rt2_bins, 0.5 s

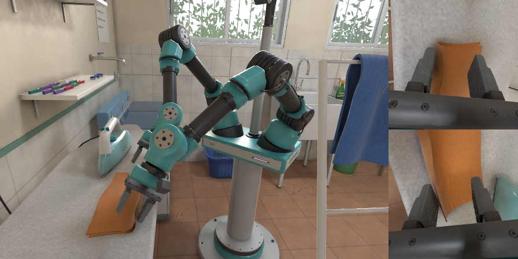R 727 -69 932, 69 -3 -72, 54 -65 54, 47. L 887 80 925, 65 -6 -76, 56 -64 52, 47. Camera 1158 467 1308, -75 -56 -35, -61 79 3

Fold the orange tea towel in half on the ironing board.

0 96 124 167 144 160 129 128 103 122 155 153 158 118 129
